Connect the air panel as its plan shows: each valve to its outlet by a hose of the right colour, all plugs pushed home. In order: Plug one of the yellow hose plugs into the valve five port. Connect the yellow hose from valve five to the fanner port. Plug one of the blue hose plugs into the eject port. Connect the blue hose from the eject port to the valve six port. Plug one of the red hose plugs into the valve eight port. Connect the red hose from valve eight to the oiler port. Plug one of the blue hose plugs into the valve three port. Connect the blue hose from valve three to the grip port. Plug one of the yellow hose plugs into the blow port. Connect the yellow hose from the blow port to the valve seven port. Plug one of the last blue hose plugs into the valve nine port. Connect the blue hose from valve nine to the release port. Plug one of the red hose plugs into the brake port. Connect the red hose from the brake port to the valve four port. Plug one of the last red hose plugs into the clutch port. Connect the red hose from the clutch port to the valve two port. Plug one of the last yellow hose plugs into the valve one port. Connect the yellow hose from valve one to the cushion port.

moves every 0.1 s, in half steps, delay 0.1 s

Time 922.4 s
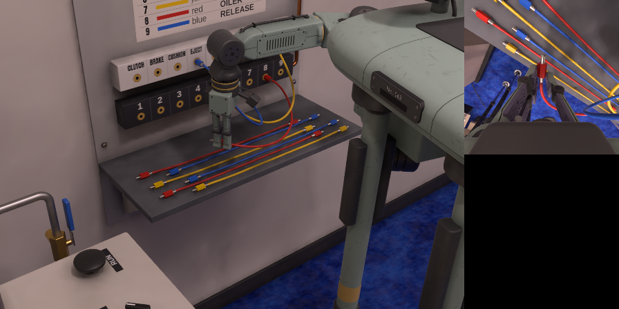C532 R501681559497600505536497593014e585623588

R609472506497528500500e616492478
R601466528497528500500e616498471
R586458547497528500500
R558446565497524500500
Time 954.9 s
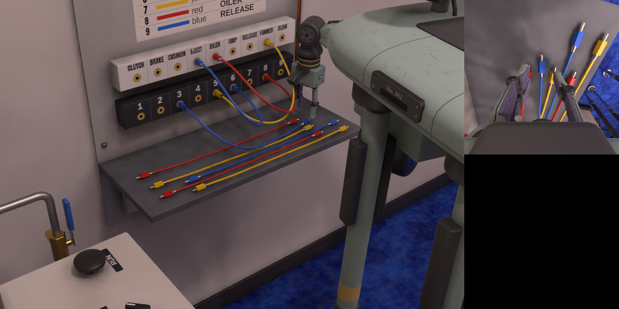C532 R558697628499600502574502433039e634641577

R510518513498500499500
R505528507
R500530503
R499526502
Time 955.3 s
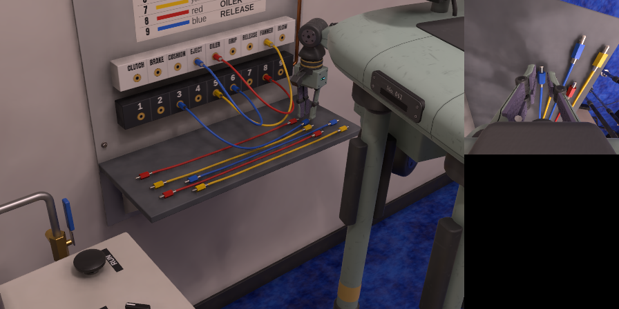C532 R561701631500600500574500433020e634644578

R492516506e489500507
R483506515
R479500519
R478500518
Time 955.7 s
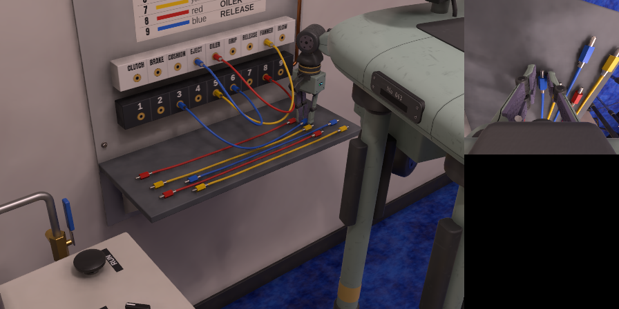C532 R559705633500600500574500433020e632645579

R479500519
R480500518
R488500511
R496500502
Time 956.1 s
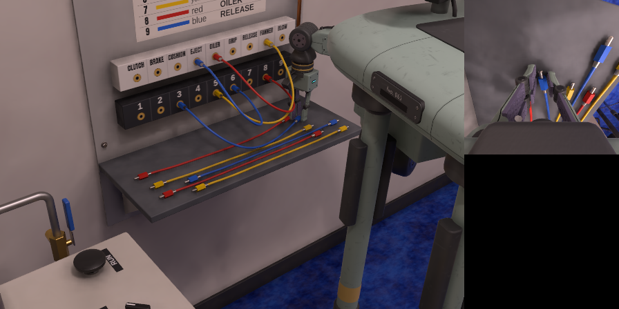C532 R555705637500600500574500433020e627645582

R510500490
R521500481
R526500477
R525500479
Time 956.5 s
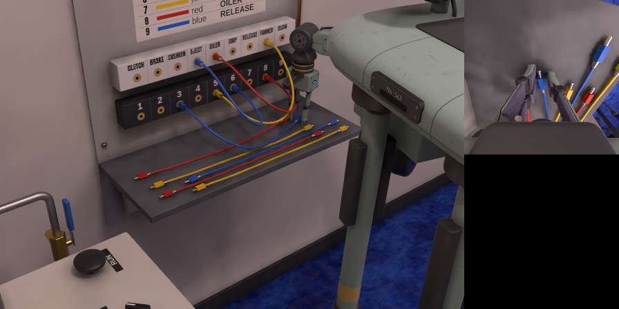C532 R556705635500600500574500433020e629645581

R514500489498500499500
R504500495
R492500494501500498500
R487500487503500497500e497486500
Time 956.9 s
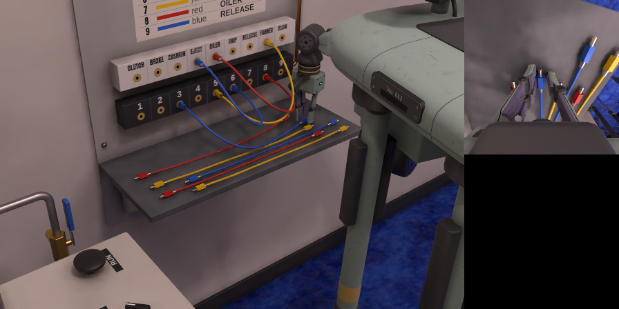C532 R559705632500600500574500433020e632645579

R484500485e496490502
R484500485e496494502
R484500485
R487500484
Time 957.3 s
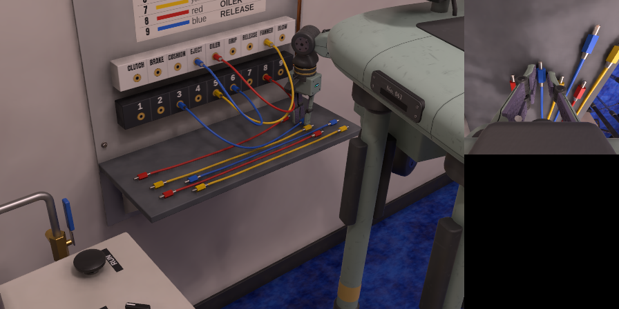C532 R557705630502600502574500433020e631644579

R492500491501500498500
R497504497
R498504499501500498500
hold
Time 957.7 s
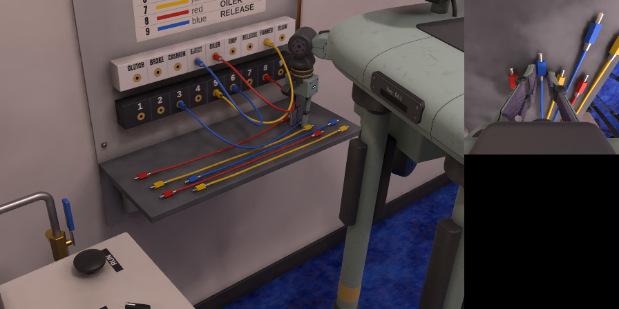C532 R555705628502600502574500433020e631644580

hold
hold
R500500500500500500480
hold
hold
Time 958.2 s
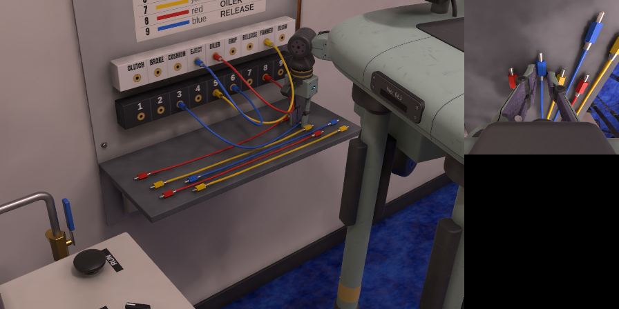C532 R555706627503600502574500433019e631644580

hold
hold
hold
hold
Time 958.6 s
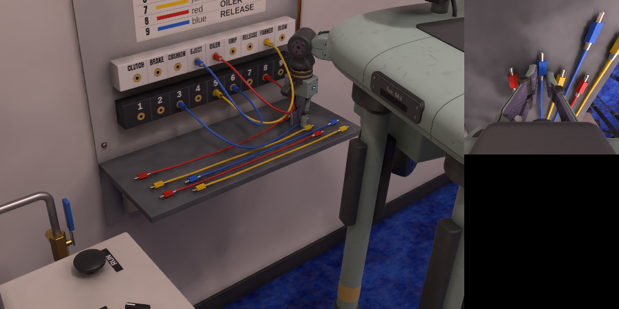C532 R555706627503600502574500433014e631644580

hold
R500488500
R503478503
R511474514
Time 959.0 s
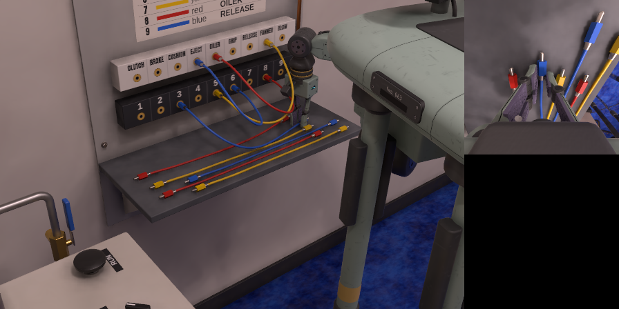C532 R555705627503600502574500433014e631643580

R526480529
R540484543
R546484548e507492495
R537472530503496500500e509482492
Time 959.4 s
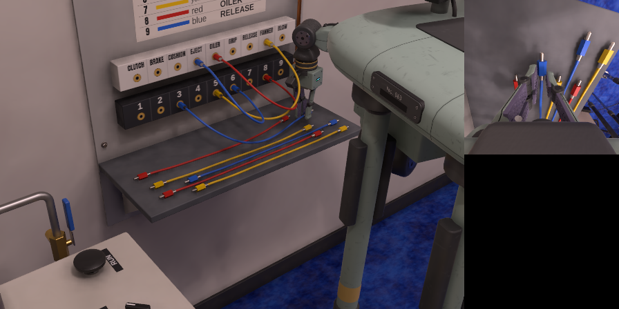C532 R559701633503600502574499433014e632642579

R526458503503492500500e513474487
R518452468500486500500
R514456442500478500500
R505462419500468500500
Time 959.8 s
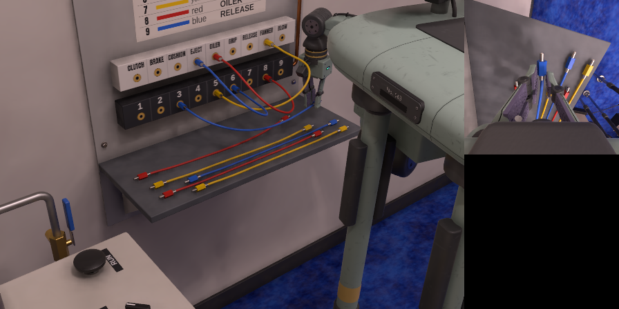C532 R566693634503600503577500437014e635638576

R495470408498464499500
R486476403498462499500e530486473
R480478401497462500500e525486476
R474478402497460500500e515490484
